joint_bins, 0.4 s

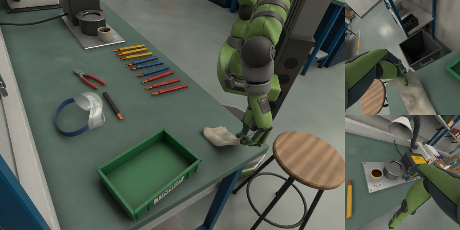R joints -48 37 -24 79 -28 45 42, 681 34 216, 0 0 -100, 100 0 0, 118, tips 15 -28 141, 23 110 144, 6 110 144. L joints 96 -4 16 108 -32 45 76, 102 762 98, 15 -15 -98, 69 -69 21, 3, tips 15 -34 146, 24 -51 144, 6 -54 144. Torso joints 398. Camera 251 1270 599, 9 -73 -68, -97 -20 9

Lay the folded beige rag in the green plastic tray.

128 128 128 128 128 128 128 255 128 128 128 128 128 128 128 128 128 127 125 129 130 125 129 132 0 128 128 128 128 128 128 128 128 128 128
